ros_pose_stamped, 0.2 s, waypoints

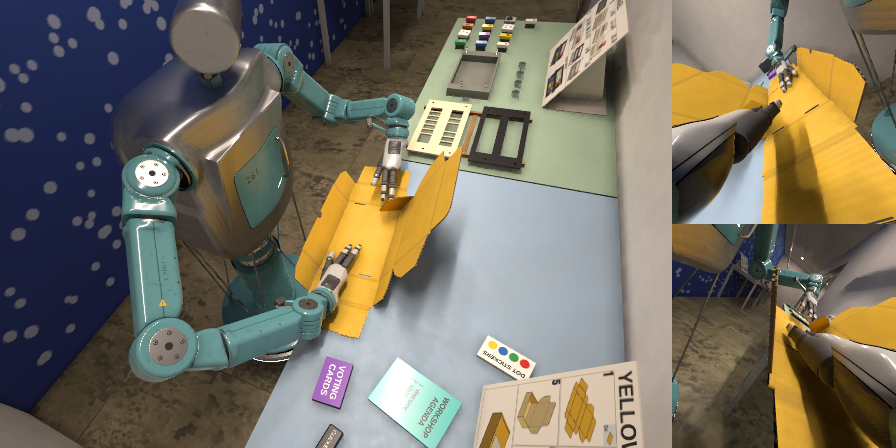R 374 -108 731, -9 38 -92, 15 92 37, 30, tips 55 104 74, 27 144 97, 4 155 100. L 405 223 793, -3 -15 -99, -27 95 -13, 30, tips 56 -104 75, 27 -144 97, 5 -154 102. Base. Camera 669 -570 1590, -33 57 -75, 91 39 -11
right_pose: {position: {x: 0.3741, y: -0.1078, z: 0.7313}, orientation: {x: -0.067, y: -0.977, z: -0.192, w: 0.059}}
right_gripper: {position: 0.0302}
right_thumb: {thumb_x: 0.0552, thumb_y: 0.1041, thumb_z: 0.0740}
right_index: {index_x: 0.0268, index_y: 0.1436, index_z: 0.0968}
right_middle: {middle_x: 0.0043, middle_y: 0.1549, middle_z: 0.0999}
left_pose: {position: {x: 0.4047, y: 0.2227, z: 0.7927}, orientation: {x: 0.134, y: -0.988, z: 0.071, w: 0.024}}
left_gripper: {position: 0.0300}
left_thumb: {thumb_x: 0.0555, thumb_y: -0.1038, thumb_z: 0.0746}
left_index: {index_x: 0.0272, index_y: -0.1438, index_z: 0.0965}
left_middle: {middle_x: 0.0050, middle_y: -0.1537, middle_z: 0.1021}
base: {forward: 0.0000, left: 0.0000, turn_left: 0.000}

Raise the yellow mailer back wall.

right_pose: {position: {x: 0.3722, y: -0.1129, z: 0.7158}, orientation: {x: -0.073, y: -0.983, z: -0.154, w: 0.073}}
right_gripper: {position: 0.0153}
right_thumb: {thumb_x: 0.0553, thumb_y: 0.1034, thumb_z: 0.0748}
right_index: {index_x: 0.0268, index_y: 0.1426, index_z: 0.0978}
right_middle: {middle_x: -0.0002, middle_y: 0.1213, middle_z: 0.1256}
left_pose: {position: {x: 0.4044, y: 0.2075, z: 0.7907}, orientation: {x: 0.169, y: -0.983, z: 0.070, w: 0.028}}
left_gripper: {position: 0.0303}
left_thumb: {thumb_x: 0.0557, thumb_y: -0.1037, thumb_z: 0.0745}
left_index: {index_x: 0.0276, index_y: -0.1433, index_z: 0.0968}
left_middle: {middle_x: 0.0050, middle_y: -0.1537, middle_z: 0.0981}
base: {forward: -0.0001, left: 0.0000, turn_left: 0.000}
